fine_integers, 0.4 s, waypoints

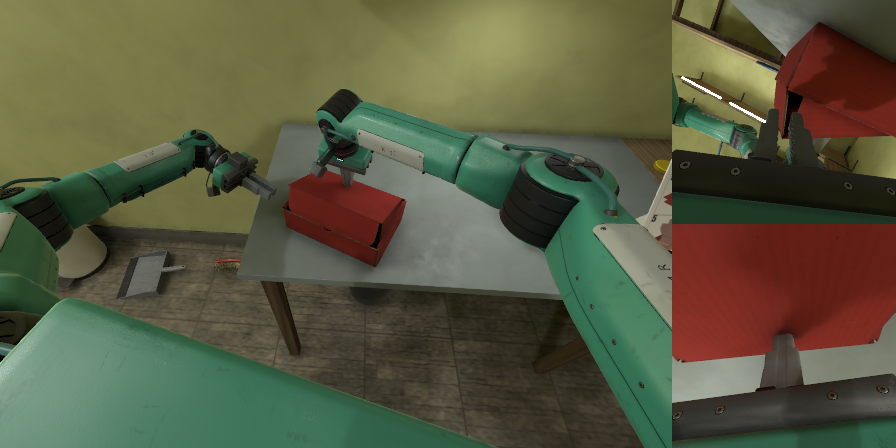R 669 167 114, 21 -4 -98, 13 99 -2, 0. L 574 339 112, -18 -95 -25, 96 -12 -24, 12. Base. Head 18 51. Camera 128 26 643, 59 19 -78, 30 -95 0
66854,16653,11441,1937,29212,-437,0,57364,33855,11157,14179,15125,-13546,1181,0,0,0,3092,8963

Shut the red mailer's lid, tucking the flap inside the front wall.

66266,16720,9038,1945,29200,-448,0,57507,34815,11434,14198,15124,-13554,1181,-17,22,-1,3087,8963
